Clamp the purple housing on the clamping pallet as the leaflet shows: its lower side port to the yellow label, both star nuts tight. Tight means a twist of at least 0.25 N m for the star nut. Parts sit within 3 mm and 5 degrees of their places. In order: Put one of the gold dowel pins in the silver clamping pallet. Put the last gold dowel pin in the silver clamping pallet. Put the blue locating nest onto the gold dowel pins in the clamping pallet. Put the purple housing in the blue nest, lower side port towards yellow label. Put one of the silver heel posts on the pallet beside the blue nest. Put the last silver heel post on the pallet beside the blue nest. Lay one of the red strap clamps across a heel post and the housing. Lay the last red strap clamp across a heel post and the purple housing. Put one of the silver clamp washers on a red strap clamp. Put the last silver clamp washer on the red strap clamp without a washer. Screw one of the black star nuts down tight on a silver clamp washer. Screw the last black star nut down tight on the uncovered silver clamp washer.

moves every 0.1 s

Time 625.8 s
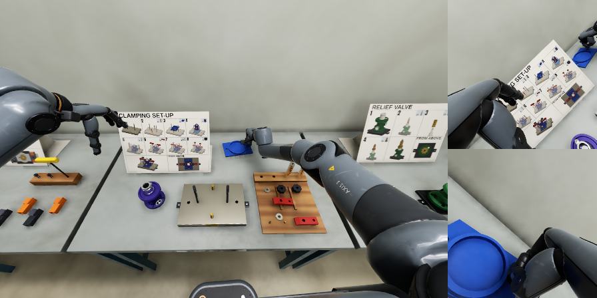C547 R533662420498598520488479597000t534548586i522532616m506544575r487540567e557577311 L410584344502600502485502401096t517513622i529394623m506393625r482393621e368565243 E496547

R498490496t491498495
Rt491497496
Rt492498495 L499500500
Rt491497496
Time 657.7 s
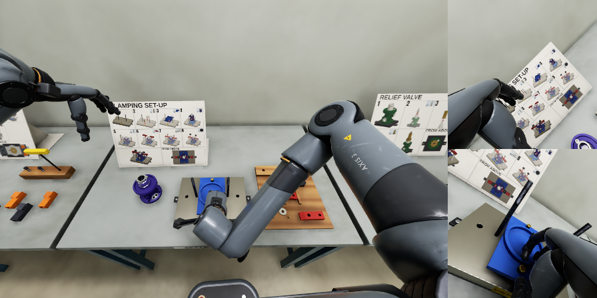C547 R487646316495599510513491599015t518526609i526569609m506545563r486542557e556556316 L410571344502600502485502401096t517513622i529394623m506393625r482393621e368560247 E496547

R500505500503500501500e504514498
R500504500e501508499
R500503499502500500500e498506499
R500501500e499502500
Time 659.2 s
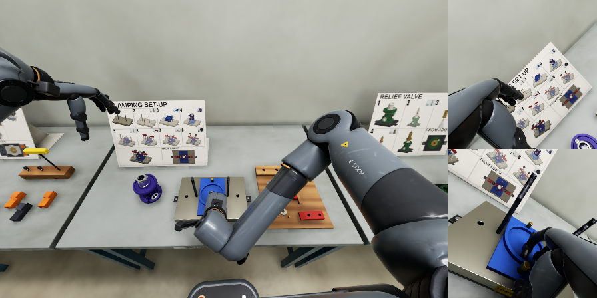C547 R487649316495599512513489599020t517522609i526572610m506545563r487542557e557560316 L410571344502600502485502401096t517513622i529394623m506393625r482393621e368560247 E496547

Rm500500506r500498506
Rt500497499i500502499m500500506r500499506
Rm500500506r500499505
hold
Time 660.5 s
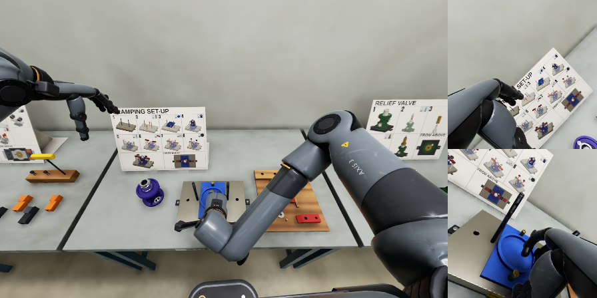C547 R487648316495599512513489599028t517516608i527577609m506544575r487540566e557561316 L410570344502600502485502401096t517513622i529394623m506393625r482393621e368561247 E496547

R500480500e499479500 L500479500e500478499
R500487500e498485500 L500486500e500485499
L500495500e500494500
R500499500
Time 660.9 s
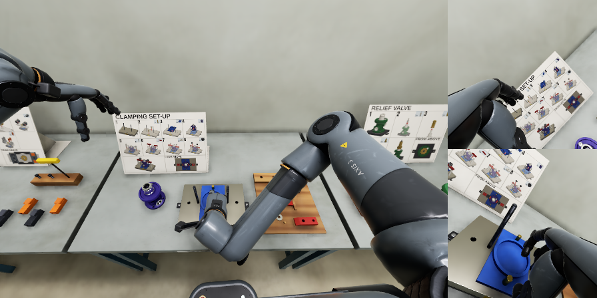C547 R487649316495599512513489599028t517516608i527577609m506544575r487540566e556560316 L410571344502600502485502401096t517513622i529394623m506393625r482393621e368559247 E496547

hold
hold
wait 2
Lr500504501
Lr502523499
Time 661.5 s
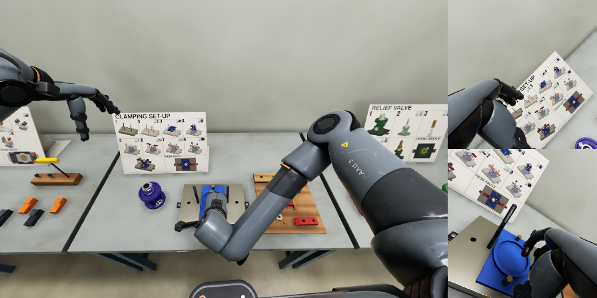C547 R487649316495599512513489599028t517516608i527577609m506544575r487540566e557560316 L410571344502600502485502401096t517513622i529394623m506393625r482394621e368559247 E496547

Lr505557482
Lr504559457
Lr502538449
Lr500512464
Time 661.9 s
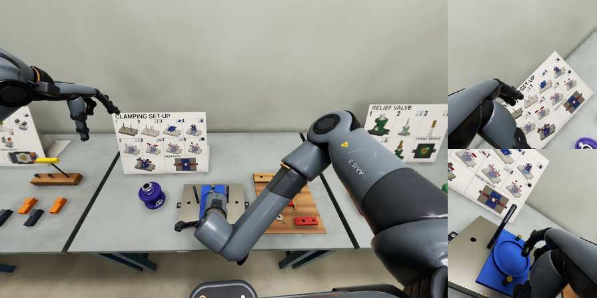C547 R487649316495599512513489599028t517516608i527577609m506544575r487540566e557560316 L410571344502600502485502401096t517513622i529394623m506393625r487459582e368559247 E496547

hold
hold
R500491500500499500500 L503509498t500496501i500503501m500504500
R500481502500498500500 L505519495500498500500t500491502i499509501m500510500
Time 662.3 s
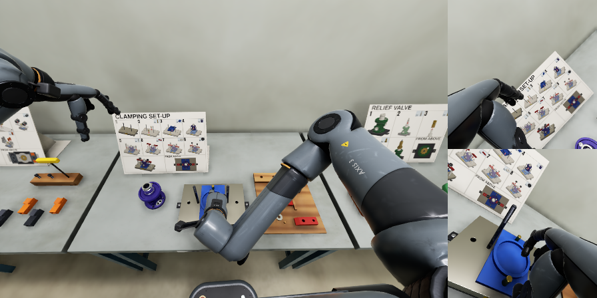C547 R487647316495599512512489599028t517516608i527577609m506544575r487540566e557559316 L410572343502600502485502401096t517512622i529395624m506394625r487460567e368560246 E496547

R502471508500497500500 L508531492500496500500t500487502i499511501m500512500
R504464515499496499500e517469500 L511540490500493500500t500488501i499512500m500512500
R507462525499494499500e523462496 L512546490500489500500i499511500m500512500
R512464533499493499500e532461492 L511549491500486500500i499510500m500511500
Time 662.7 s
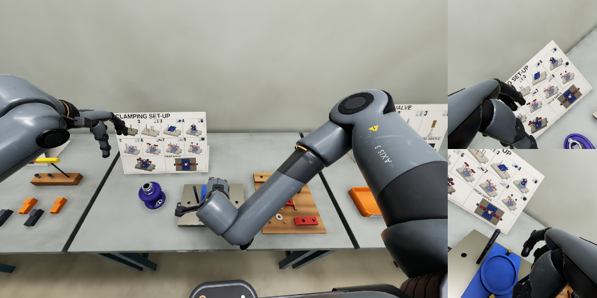C547 R489633323495599511506489599028t517516608i527577609m506544575r487540566e565546316 L415589340502600502496502400073t517499625i528410625m506409625r487460567e368566241 E496547

R517468537499490499500e537465486 L510550492500483500500i500505500m500505500
R522472539498488499500e541468481 L510551493500481500500t500498498i500503500m500503500
R530478536498486499500e544473475 L509553494501483500500t500499500
R538482531499485499500e546478469 L507554495501485500500t500492500i499507499m500507499r500499498
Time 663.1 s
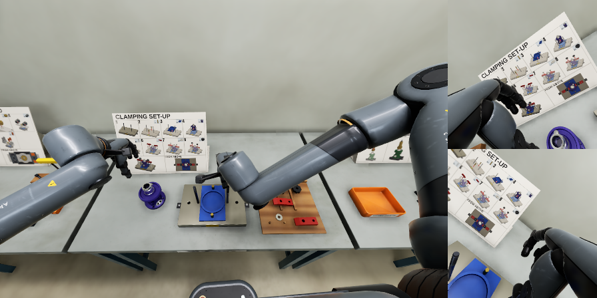C547 R498621339495600507488492599028t517516608i527577609m506544575r487540566e583532307 L419612336501600503522502403064t517496624i527416625m506415625r487460567e370574239 E496547

R544487521499485498500e545483465 L505550497500489500500t500499500i500501500m500501500r500500499
R548490514498485498500 L505543498500493500500t500497499
R549492509498487498500 L503533499500495500500t500498499r500500501
R550495506499489499500 L500523500
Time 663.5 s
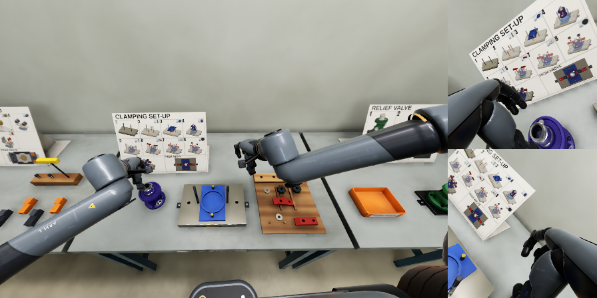C547 R518616346497600504466495594028t517516608i527577609m506544575r487540566e601526290 L421631336501600503535502406058t517492623i527417625m506417625r487460566e374585239 E496547

R551498504499491499500 L499511500500499501500
R553500503499492499500e527505457
R552503502500493499500e523508459 L500501500
R551506502500494499500e517507464 L500500500
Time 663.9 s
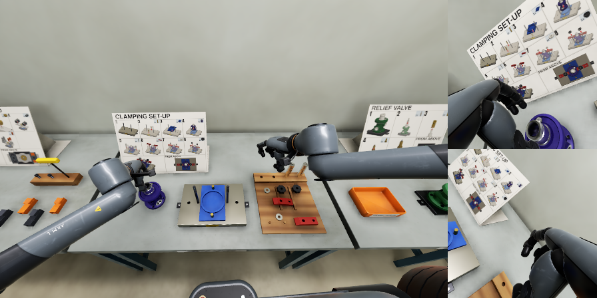C547 R541616347497600503454496589028t517516608i527577609m506544575r487540566e614528271 L421634336500600503536503407057t517490623i527417625m506417625r487460567e375586239 E496547

R546508505500495498500e510504475
R538511506499496499500e506503485
R525512505499498499500e503504495
R514512504500499499500
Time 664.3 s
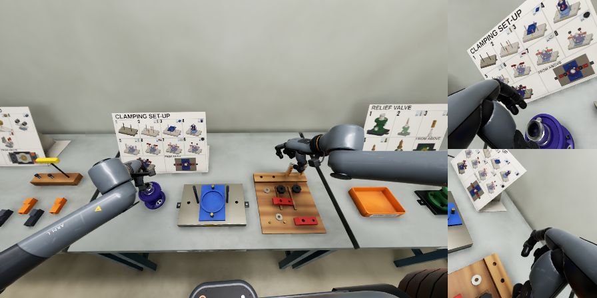C547 R557620349498600502449497586028t517516608i527577609m506544575r487540566e617530263 L421634336500600503536503407057t517490623i527417625m506417625r487460567e375586239 E496547

R506508502
hold
hold
hold
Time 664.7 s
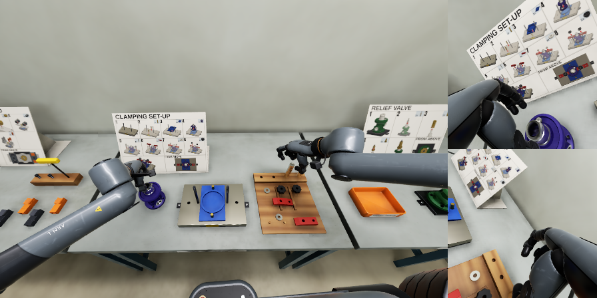C547 R559622350498600503449497586028t517516608i527577609m506544575r487540566e617530264 L421635336500600503536503407057t517490623i527417625m506417625r487460567e375586239 E496547

L500508500
L500516501
L501521500
R501500500 L501522500
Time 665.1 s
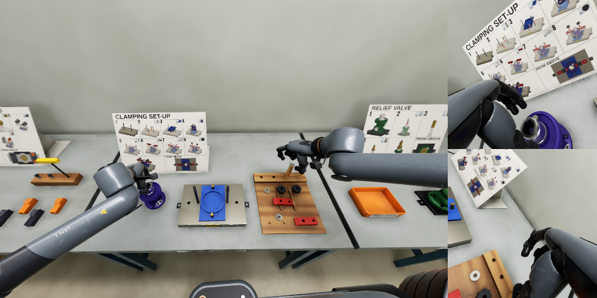C547 R559622350498600503449497586028t517516608i527577609m506544575r487540566e617530264 L421641336500600503536502407057t517490623i527417625m506417625r487460567e376589239 E496547

L501519499
L500514499
L500507499
hold
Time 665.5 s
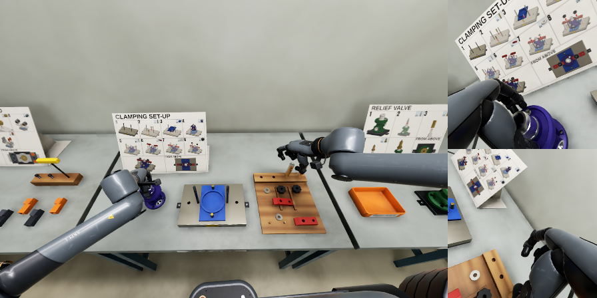C547 R559622350498600503449497586028t517516608i527577609m506544575r487540566e617530264 L421647336500600503536503407057t517490623i527417625m506417625r487460567e378591238 E496547

hold
R499500500
hold
Lt499496501i500503500m500503500
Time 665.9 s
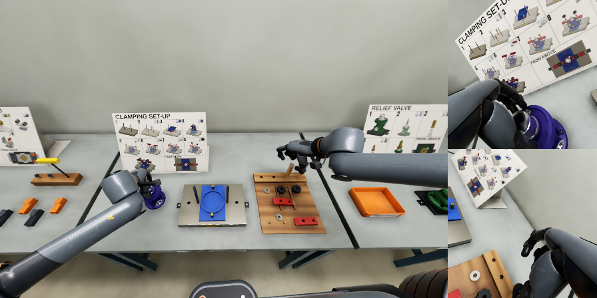C547 R559622350498600503449497586028t517516608i527577609m506544575r487540566e617530264 L421647336500600503536503407057t517490623i527417625m506417625r487460567e378591238 E496547

Lt499494501i500505500m500505500
Lm500505500
Lt500496500i500505500m500505500
Lt500496500i500505500m500505500
